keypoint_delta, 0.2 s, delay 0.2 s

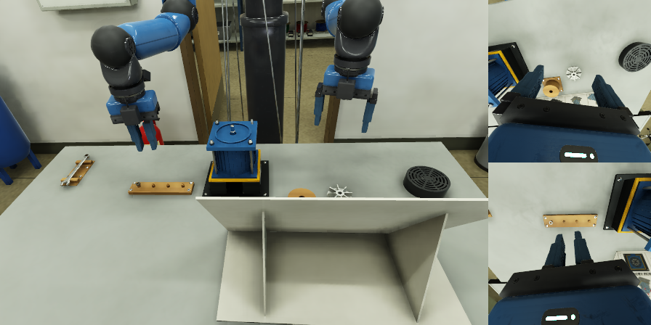R -254 377 557, 1 100 0, 99 -1 10, 21. L 202 356 573, 0 100 0, 92 0 -38, 94. Camera 525, -4 63 78, 100 6 0

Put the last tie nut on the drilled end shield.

R453535507500500505500500493 L500500500
